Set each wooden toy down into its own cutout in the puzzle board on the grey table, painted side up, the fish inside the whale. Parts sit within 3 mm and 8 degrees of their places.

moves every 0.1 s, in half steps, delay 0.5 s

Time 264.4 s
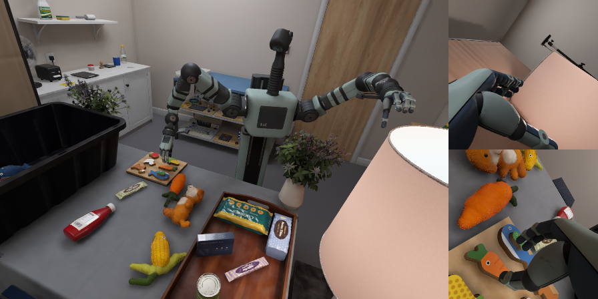C531 R444665499500600500483500401047t513510605i520569605m505569605r492534556e469563515 L630556408473565429522576561080t513510603i518411604m503411605r489410602e673555523

hold
R501498502
hold
hold
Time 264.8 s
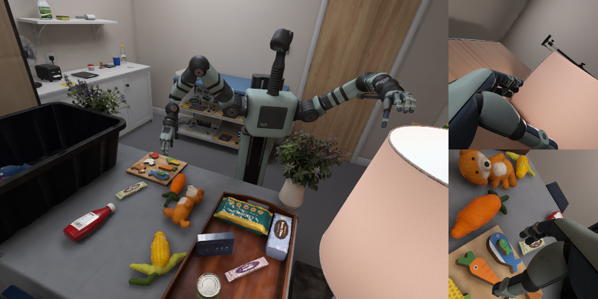C531 R445655499500600499483500401074t512496605i520583606m505583606r492534556e478554515 L630556408473565429522576561080t513510603i518411604m503411605r489410602e673555523

hold
hold
hold
hold
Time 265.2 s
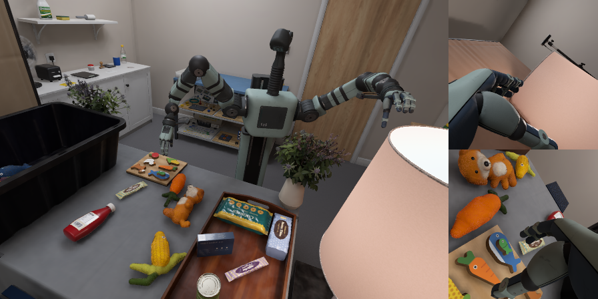C531 R444655499500600499483500401075t512496605i520583606m505583605r492534556e478554515 L630556408473565429522576561080t513510603i518411604m503411605r489410602e673555523

hold
hold
hold
hold
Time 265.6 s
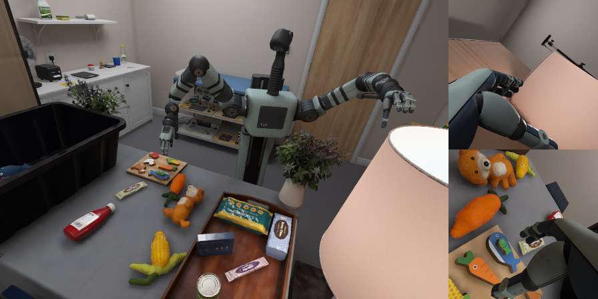C531 R444655499500600500483500401075t512496605i520583606m505583605r492534556e478554515 L630556408473565429522576561080t513510603i518411604m503411605r489410602e673555523

done
